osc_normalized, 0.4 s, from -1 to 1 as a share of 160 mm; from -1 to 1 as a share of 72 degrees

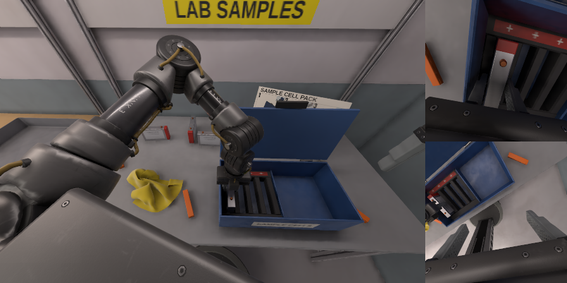R 373 -266 1207, 0 0 -100, 0 -100 0, 110. L 378 56 887, 0 0 -100, 34 -94 0, 33. Base. Head 22 47. Camera 125 30 1417, 63 25 -73, 37 -93 0

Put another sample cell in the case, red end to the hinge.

[0.000, 0.000, 0.000, 0.000, 0.000, 0.000, -1.00, 0.006, 0.127, 0.480, 0.000, 0.000, 0.000, -0.12, 0.000, 0.000, 0.000, 0.000, 0.000]
